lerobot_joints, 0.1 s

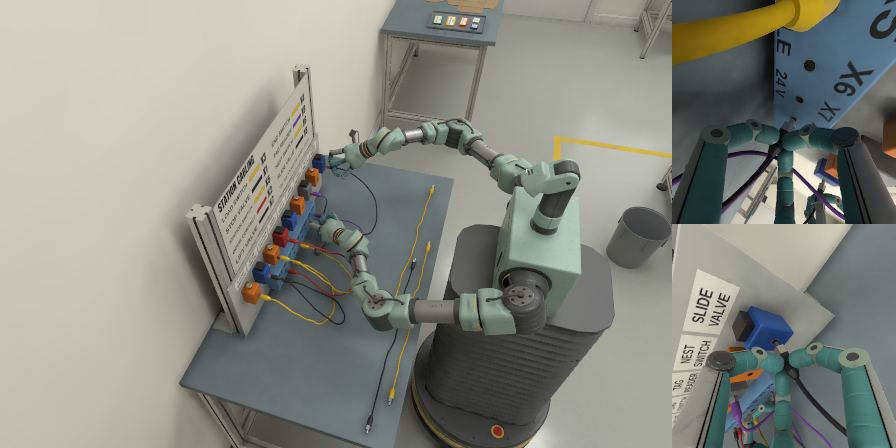R joints 83 50 -76 92 70 -66 -119, 716 -295 173, 79 9 -61, -60 -7 -80, 10, tips 0 -9 132, 15 6 132, -13 6 132. L joints 70 10 -86 73 26 -38 -58, 716 -111 58, 76 -53 -39, 64 49 59, 9, tips 0 7 130, 14 -7 133, -14 -6 133. Torso joints 281. Base. Camera 265 911 1299, 23 -62 -75, -95 -31 -3
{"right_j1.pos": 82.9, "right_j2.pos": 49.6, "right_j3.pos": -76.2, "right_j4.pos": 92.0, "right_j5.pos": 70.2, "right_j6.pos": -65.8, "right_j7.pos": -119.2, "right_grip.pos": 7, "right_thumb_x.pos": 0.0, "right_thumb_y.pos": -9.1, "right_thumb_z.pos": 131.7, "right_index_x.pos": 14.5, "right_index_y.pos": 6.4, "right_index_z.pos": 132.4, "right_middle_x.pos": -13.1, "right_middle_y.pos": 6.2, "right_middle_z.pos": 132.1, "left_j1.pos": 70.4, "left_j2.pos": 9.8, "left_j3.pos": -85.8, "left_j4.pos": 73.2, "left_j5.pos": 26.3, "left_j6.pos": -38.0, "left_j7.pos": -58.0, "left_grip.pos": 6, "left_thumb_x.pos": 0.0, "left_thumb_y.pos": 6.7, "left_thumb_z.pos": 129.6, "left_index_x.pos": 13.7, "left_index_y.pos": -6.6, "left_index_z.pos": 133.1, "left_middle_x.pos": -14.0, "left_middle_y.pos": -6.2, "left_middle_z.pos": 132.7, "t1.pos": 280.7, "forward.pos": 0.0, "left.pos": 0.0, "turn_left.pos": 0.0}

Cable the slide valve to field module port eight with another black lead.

{"right_j1.pos": 83.0, "right_j2.pos": 49.0, "right_j3.pos": -76.1, "right_j4.pos": 90.9, "right_j5.pos": 70.3, "right_j6.pos": -65.4, "right_j7.pos": -120.0, "right_grip.pos": 0, "right_thumb_x.pos": 0.0, "right_thumb_y.pos": -8.6, "right_thumb_z.pos": 131.9, "right_index_x.pos": 1.4, "right_index_y.pos": 3.3, "right_index_z.pos": 122.7, "right_middle_x.pos": -1.2, "right_middle_y.pos": 5.1, "right_middle_z.pos": 124.2, "left_j1.pos": 70.9, "left_j2.pos": 9.5, "left_j3.pos": -86.3, "left_j4.pos": 72.0, "left_j5.pos": 26.8, "left_j6.pos": -36.9, "left_j7.pos": -58.6, "left_grip.pos": 0, "left_thumb_x.pos": 0.0, "left_thumb_y.pos": 3.9, "left_thumb_z.pos": 128.2, "left_index_x.pos": 2.9, "left_index_y.pos": -1.8, "left_index_z.pos": 125.6, "left_middle_x.pos": -3.7, "left_middle_y.pos": -2.3, "left_middle_z.pos": 126.2, "t1.pos": 280.7, "forward.pos": 0.0, "left.pos": 0.0, "turn_left.pos": 0.0}
